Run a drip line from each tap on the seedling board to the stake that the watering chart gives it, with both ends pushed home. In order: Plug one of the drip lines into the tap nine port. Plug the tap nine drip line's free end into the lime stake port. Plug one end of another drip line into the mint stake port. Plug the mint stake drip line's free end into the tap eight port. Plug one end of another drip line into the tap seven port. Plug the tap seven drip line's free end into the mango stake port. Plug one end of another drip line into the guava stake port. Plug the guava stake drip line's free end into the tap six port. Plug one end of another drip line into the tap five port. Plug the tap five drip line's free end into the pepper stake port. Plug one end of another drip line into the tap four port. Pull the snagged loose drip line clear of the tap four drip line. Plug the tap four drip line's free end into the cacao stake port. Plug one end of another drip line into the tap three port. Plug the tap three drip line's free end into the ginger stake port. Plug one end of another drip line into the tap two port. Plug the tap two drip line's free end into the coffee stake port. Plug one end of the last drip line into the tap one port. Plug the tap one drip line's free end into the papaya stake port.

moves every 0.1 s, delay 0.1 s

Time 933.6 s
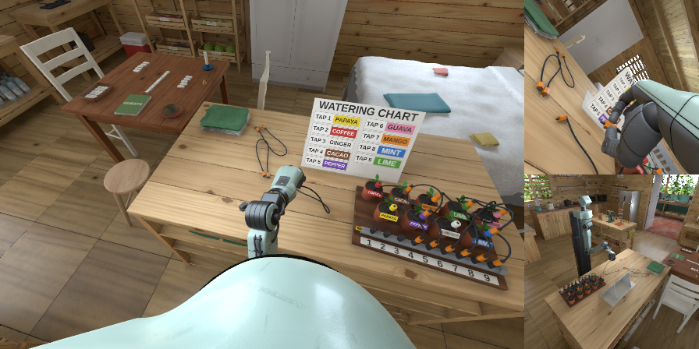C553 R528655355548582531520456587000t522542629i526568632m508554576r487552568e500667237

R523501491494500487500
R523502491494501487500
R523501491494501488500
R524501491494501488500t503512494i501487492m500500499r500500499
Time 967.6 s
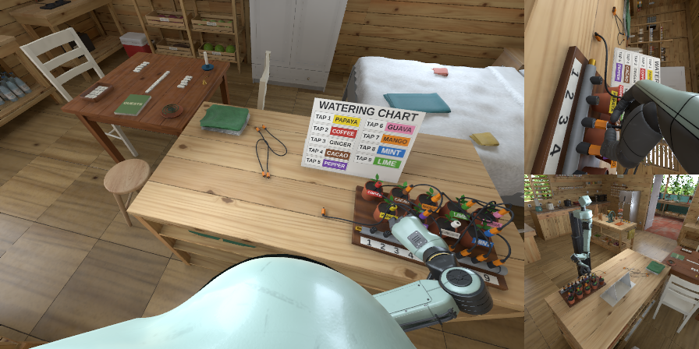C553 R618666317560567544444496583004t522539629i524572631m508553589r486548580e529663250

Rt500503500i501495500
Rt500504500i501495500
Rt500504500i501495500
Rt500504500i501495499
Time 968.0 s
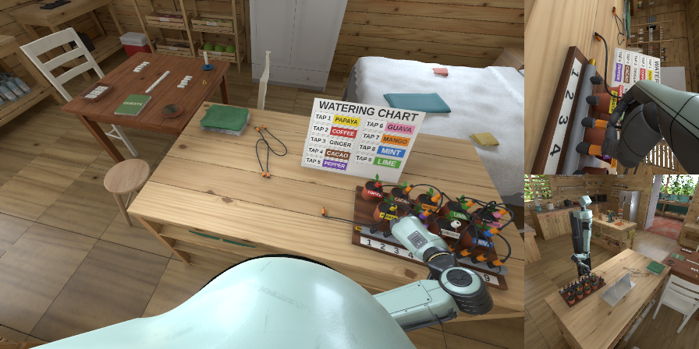C553 R618665317560567544444496583000t522542629i525566631m508553589r486548580e529663250

Rt500501499i500498499
Rt500504497i500495497m500500498r500500498
Rm500500496r500500496
hold
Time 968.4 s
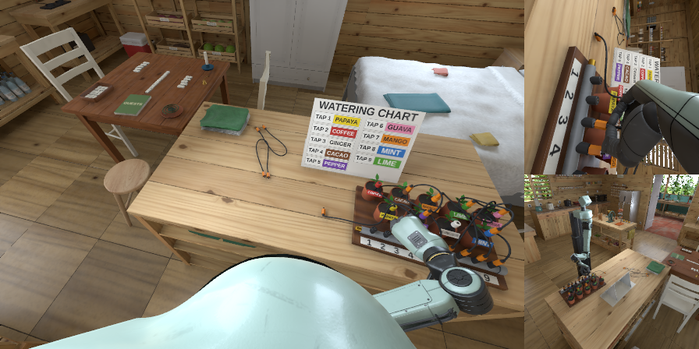C553 R618665317560567544444496583000t522543629i525564631m508553589r486548580e529663250

R500500500m500500496r500500496
Ri501496498m500500496r500500497
Rm500500496r500500497
Rm500500496r500501497
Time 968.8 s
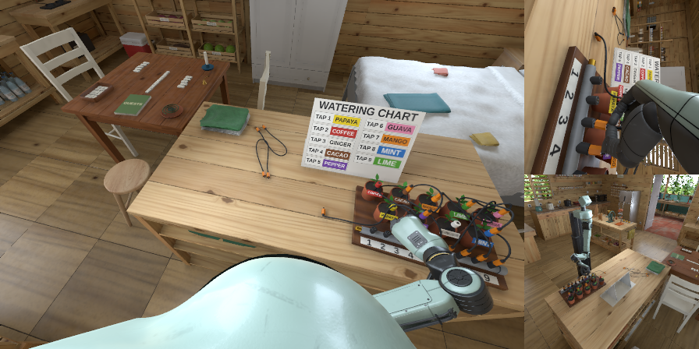C553 R618665317560567544444496583000t522543629i525564631m508553584r486548574e529663250

hold
hold
Rt500504499m500500499r500501498
hold
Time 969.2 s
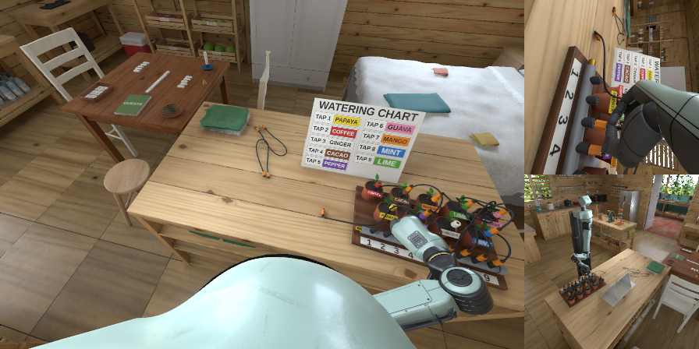C553 R618665317560567544444496583000t522543629i525564631m508553580r486549572e529663250

hold
hold
hold
hold
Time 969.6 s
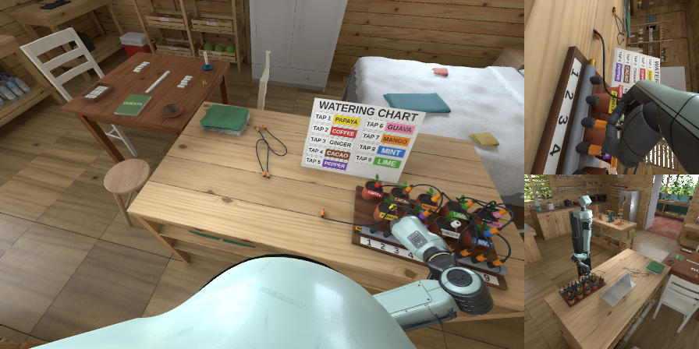C553 R618665317560567544444496583000t522543629i525564631m508553579r486550570e529663250

hold
hold
hold
hold
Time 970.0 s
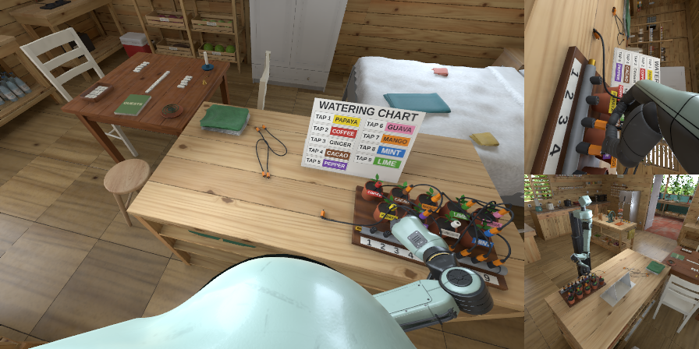C553 R618665317560567544444496583000t522543629i525564631m508553579r486550570e529663250

R500502500
R500503500
R500504500t501504498
R500505500t501505497i501495497m500501499r500501499
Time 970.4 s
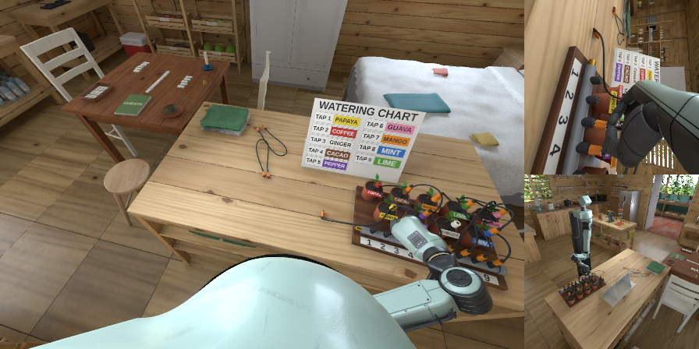C553 R618665318560567544444496583000t522543629i525564631m508553579r486550570e529663250

R500506500t501506497i501494497m500501498
R501506500t501507497i501493497m500501497r500501498
R501507500i501492496
Rt501508497
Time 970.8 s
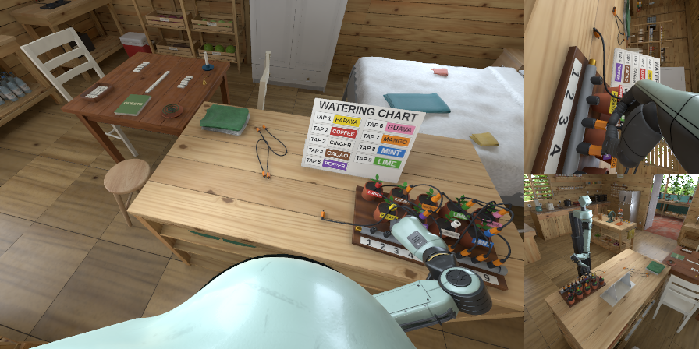C553 R618666318560567544444496583000t522543629i525564631m508554577r486551568e529663250

R500507499
R500507499
hold
R501507500
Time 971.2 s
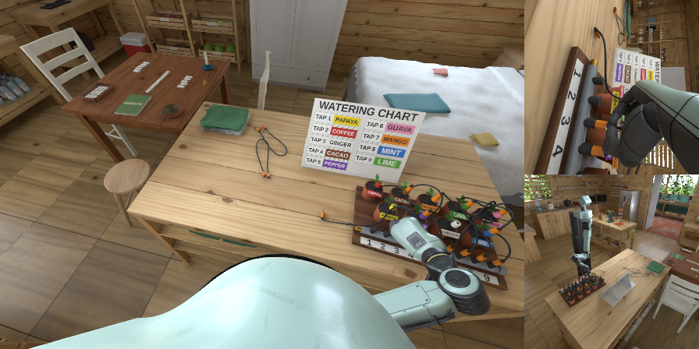C553 R618667317560567544444496583000t522544629i525565631m508554576r486552568e529663249

R501508500
R501509500
R502510500
R502511500
R501511500
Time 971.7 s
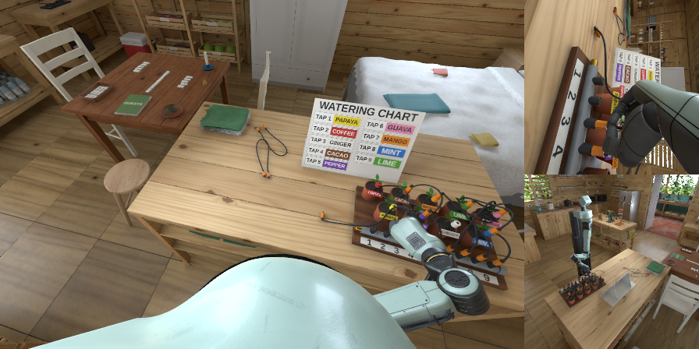C553 R618667318560566544444496583000t522544628i525565631m508554576r486552568e529663250

R501512500
hold
hold
hold
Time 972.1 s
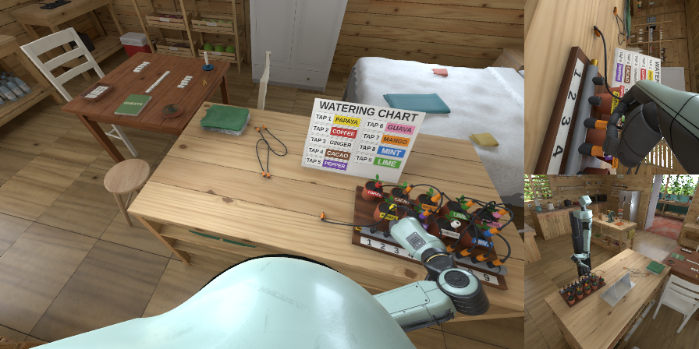C553 R618667318560566544444496583000t521544628i525565630m508554576r486552568e529663250

hold
hold
hold
hold
